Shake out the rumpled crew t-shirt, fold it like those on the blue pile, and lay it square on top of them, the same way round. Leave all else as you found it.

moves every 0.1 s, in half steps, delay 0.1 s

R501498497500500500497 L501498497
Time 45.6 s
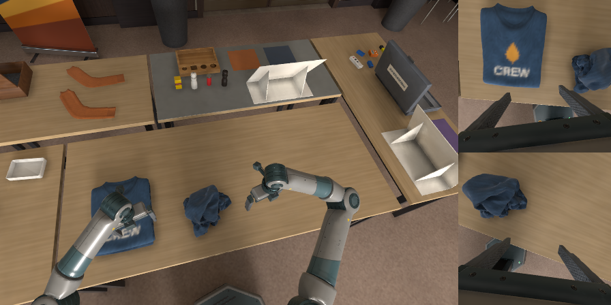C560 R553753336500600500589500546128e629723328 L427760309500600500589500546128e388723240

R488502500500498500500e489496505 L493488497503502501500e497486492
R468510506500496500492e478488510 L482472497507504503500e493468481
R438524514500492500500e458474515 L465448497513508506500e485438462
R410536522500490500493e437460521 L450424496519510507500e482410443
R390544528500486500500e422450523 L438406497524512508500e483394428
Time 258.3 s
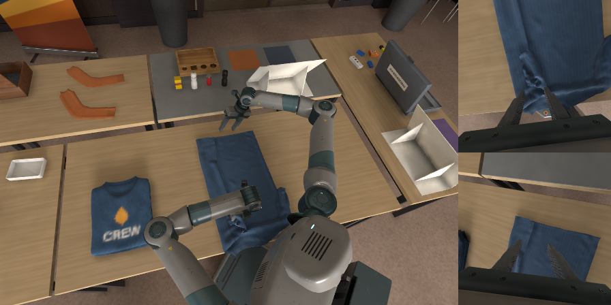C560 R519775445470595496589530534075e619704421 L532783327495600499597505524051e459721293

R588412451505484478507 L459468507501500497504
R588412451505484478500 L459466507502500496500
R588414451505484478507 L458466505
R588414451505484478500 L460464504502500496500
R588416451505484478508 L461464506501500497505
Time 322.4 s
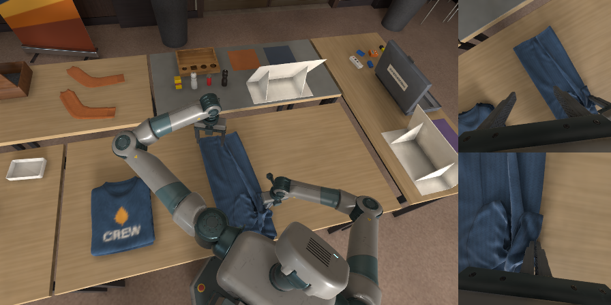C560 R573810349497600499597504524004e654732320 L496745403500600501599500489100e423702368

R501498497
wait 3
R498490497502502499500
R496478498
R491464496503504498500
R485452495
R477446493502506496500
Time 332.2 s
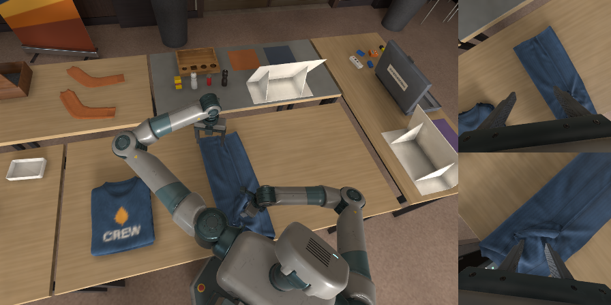C560 R543793339484598509554501584055e638730329 L496745403500600501599500489100e423702368

R517570501e513548480
R511560498
R505540497
hold
hold
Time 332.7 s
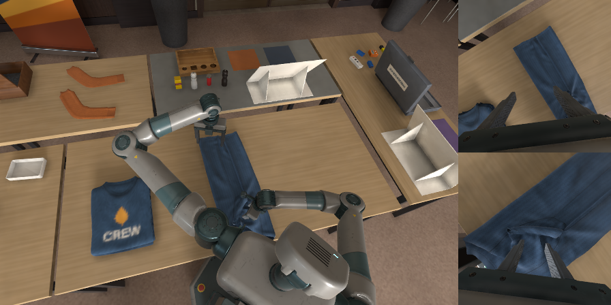C560 R546804339484598510550500586055e641736326 L496745403500600501599500489100e423702368

hold
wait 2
R499504498
R497510499
R494520502501500502500
R490524504
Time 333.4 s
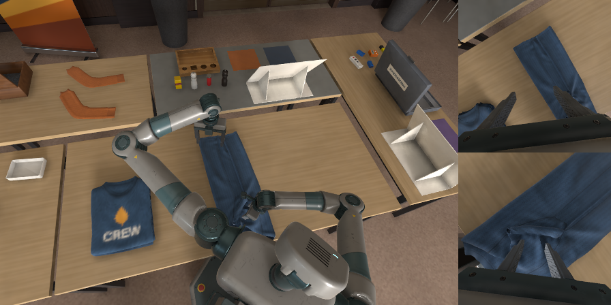C560 R545805339484598510550500586055e641738325 L496745403500600501599500489100e423702368

R484518508
R474510512
R469504515
R466500517
R467500519
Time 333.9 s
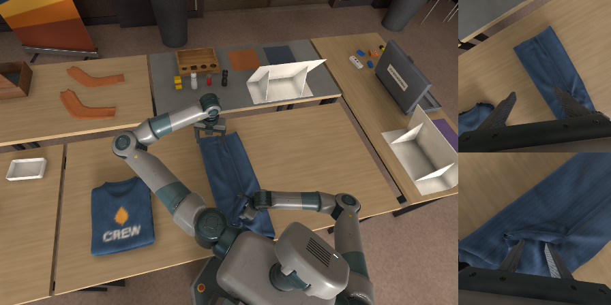C560 R542809341483598510550500586055e637740326 L496745403500600501599500489100e423702368

R467498519
R467500519
R466498517
R467500519
R467498519
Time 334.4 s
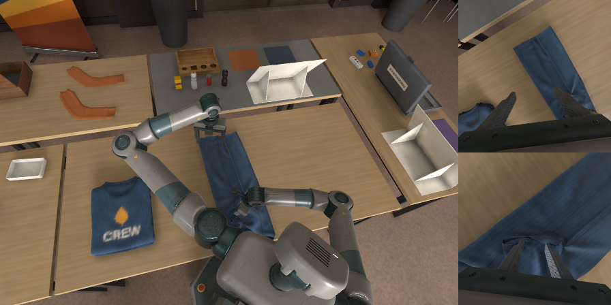C560 R535809346483598510550500586055e630739328 L496745403500600501599500489100e423702368

R467498519
R466498517
R471498514
R478498510
R487498506
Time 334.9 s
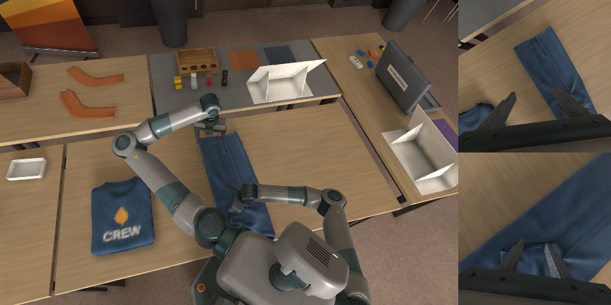C560 R528809350483598510550500586055e623739330 L496745403500600501599500489100e423702368

R494498502
hold
hold
R494486499e491502501
R489470502500500500504
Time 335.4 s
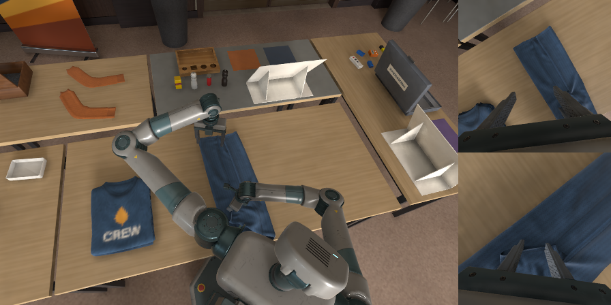C560 R527809350483598510550500586055e622739331 L496745403500600501599500489100e423702368

R487450506
R489432512500500500503
R496422519
R504418526500500500505
R510418531
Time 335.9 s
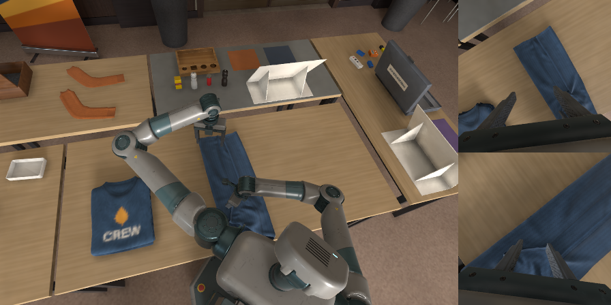C560 R525798353483598510550500586067e620734333 L496745403500600501599500489100e423702368

R514422534500500500503
R511432529
R510446522e503474505
R506466513
hold
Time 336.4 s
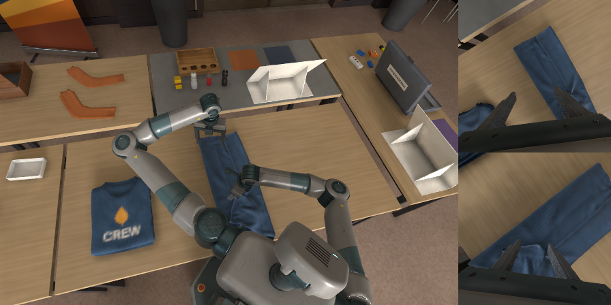C560 R527785359483598510550500586070e621725335 L496745403500600501599500489100e423702368

hold
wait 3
R502498499
B500500501
R506498501 B499499502
R506498501500502500500 B499498504
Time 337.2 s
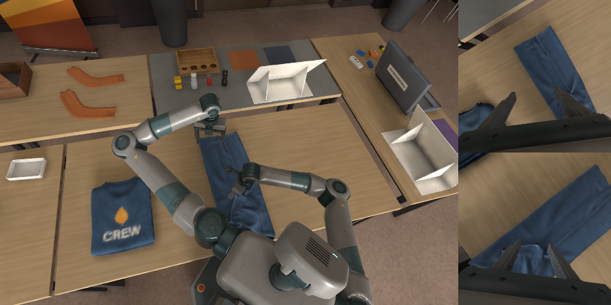C560 R527784360483598510550500587070e621724335 L496745403500600501599500490100e423702368

R508498502 B499498505
R511498502502504499500 B499498506
R513498506502504499500 B499498507
R514498507500504500500 B499498509
R517498508500506500500 B498497510
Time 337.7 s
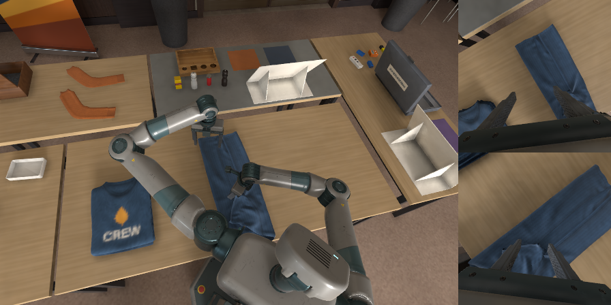C560 R527784360484598510550500587070e621724335 L493745400500600501600500492100e421702365

R518498510500506500500 B498496511
R520498509500506500500 B498496512
R522498512500506500500 B498496513
R523498514500508500500 B497496513
R526498514500508500500 B497496514
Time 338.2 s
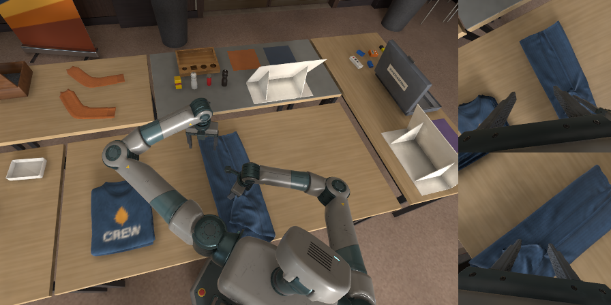C560 R527784359483598509550500587070e621724336 L487745396500600501600500496100e417702358

R526496514500510500500 B497495516
R529498515500510500500 B497494517
R531498518503510501500 B497494517
R533498519503510501500 B497495518
R533498519500510500500 B497494519
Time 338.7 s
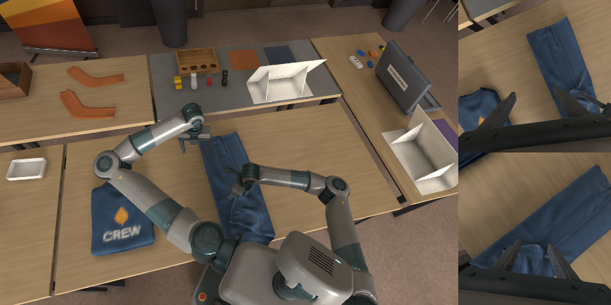C560 R527784359483598510550500587070e621723338 L480745389500600501600500502100e412702347

R533498519500510500500 B496494520
R536498520500512500500 B496494521
R537498521500512500500 B496493521
R537498521500512500500 B496493522
R541498524500512500500 B496493522
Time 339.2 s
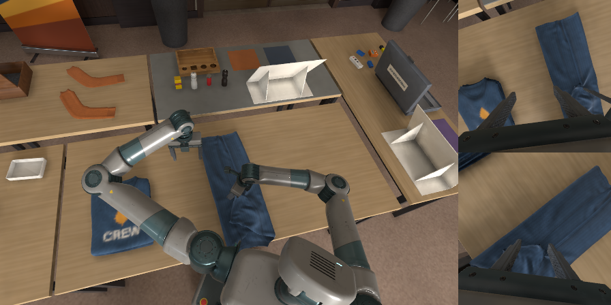C560 R526784359483598510550500587070e622723340 L471745381500600501599500510100e407702333

R541498524500512500500e526508496 B496493522
R541498524500512500500 B496492523
R542498525500514500500 B496492524
R541498524502514499500 B496492524
R542498525502514499500 B496493524
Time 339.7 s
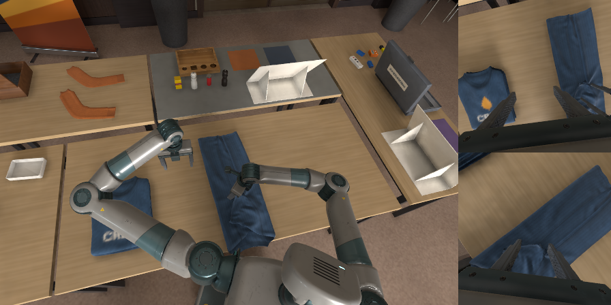C560 R527784359483598509550500587070e622724342 L462745370500600501598500519100e402702317

R542498525500514500500 B496493525
R543498527500514500500 B496492525
R545498526500514500500 B495492525
R547498525500514500500 B495492525
R547498525500514500500 B495492525
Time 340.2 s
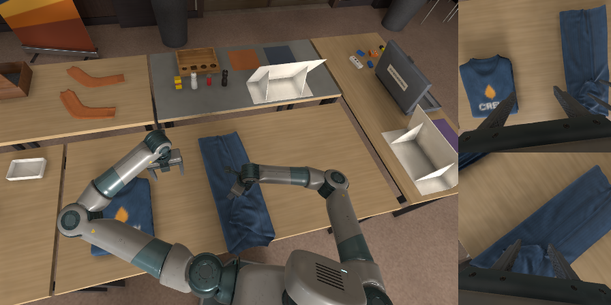C560 R526784359483598510550500587070e622723345 L453745358500600501596500528100e399702300

R545498526500514500500 B496492525
R546498528500514500500 B496492525
R544498529500514500500 B496492525
R545498526500514500500 B495492525
R544498524502514499500 B495492525
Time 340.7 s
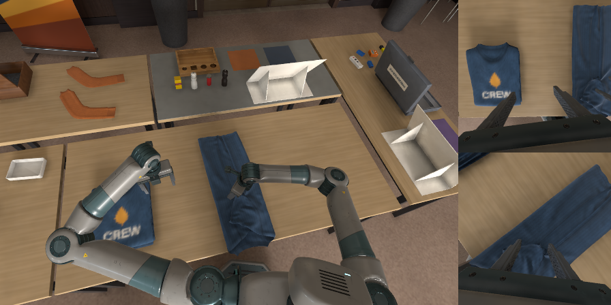C560 R527784359483598509550500587070e623723348 L446745345500600501593500537100e397702282

R544498524502512499500 B496492525
R542498525502512499500 B496492524
R543498527500512500500 B496493523
R542498525500514500500 B496493523
R541498524500514500500 B496493523
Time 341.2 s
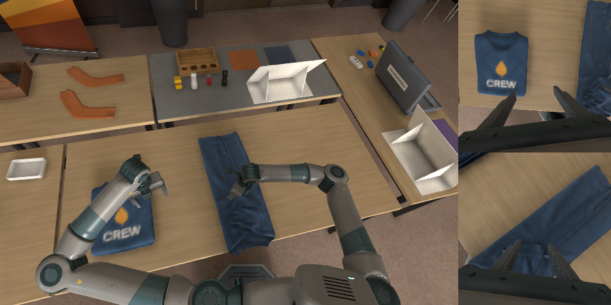C560 R527784359484598510550500587070e623723351 L440745331500600501589500545100e397702264

R541498524500512500500 B496493522
R541498524500512500500 B496493521
R538498523500512500500 B496493521
R537498521500512500500 B496494521
R536498520501512502500 B497494520
